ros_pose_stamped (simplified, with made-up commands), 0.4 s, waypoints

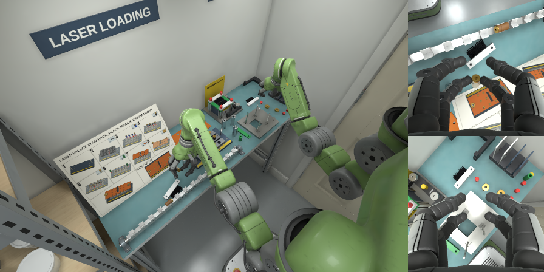R 594 -424 165, 35 -36 -87, -72 -70 0, 30, tips 19 -23 146, 18 23 147, -18 23 146, -18 -23 147. L 545 175 97, -7 35 -93, 28 91 32, 30, tips 18 23 146, 18 -23 146, -18 -14 147, -18 14 147. Base. Camera 151 381 874, 48 -40 -78, -64 -77 0
right_pose: {position: {x: 0.5945, y: -0.4241, z: 0.1645}, orientation: {x: 0.891, y: -0.375, z: 0.237, w: 0.101}}
right_gripper: {position: 0.0297}
right_thumb: {thumb_x: 0.0186, thumb_y: -0.0226, thumb_z: 0.1463}
right_index: {index_x: 0.0184, index_y: 0.0232, index_z: 0.1466}
right_middle: {middle_x: -0.0184, middle_y: 0.0226, middle_z: 0.1465}
right_ring: {ring_x: -0.0184, ring_y: -0.0234, ring_z: 0.1470}
left_pose: {position: {x: 0.5450, y: 0.1752, z: 0.0973}, orientation: {x: -0.132, y: -0.974, z: -0.171, w: 0.061}}
left_gripper: {position: 0.0295}
left_thumb: {thumb_x: 0.0184, thumb_y: 0.0226, thumb_z: 0.1463}
left_index: {index_x: 0.0184, index_y: -0.0229, index_z: 0.1462}
left_middle: {middle_x: -0.0184, middle_y: -0.0137, middle_z: 0.1470}
left_ring: {ring_x: -0.0184, ring_y: 0.0141, ring_z: 0.1473}
base: {forward: 0.0000, left: 0.0000, turn_left: 0.000}

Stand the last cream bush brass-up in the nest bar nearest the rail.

right_pose: {position: {x: 0.5944, y: -0.4236, z: 0.1648}, orientation: {x: 0.889, y: -0.376, z: 0.240, w: 0.099}}
right_index: {index_x: 0.0184, index_y: 0.0235, index_z: 0.1466}
right_middle: {middle_x: -0.0184, middle_y: 0.0225, middle_z: 0.1465}
right_ring: {ring_x: -0.0184, ring_y: -0.0235, ring_z: 0.1469}
left_pose: {position: {x: 0.5592, y: 0.1054, z: 0.0993}, orientation: {x: -0.391, y: -0.891, z: -0.212, w: 0.089}}
left_gripper: {position: 0.0292}
left_thumb: {thumb_x: 0.0184, thumb_y: 0.0222, thumb_z: 0.1467}
left_index: {index_x: 0.0184, index_y: -0.0229, index_z: 0.1461}
left_middle: {middle_x: -0.0184, middle_y: -0.0072, middle_z: 0.1445}
left_ring: {ring_x: -0.0184, ring_y: 0.0074, ring_z: 0.1448}
base: {forward: 0.0001, left: 0.0001, turn_left: 0.000}
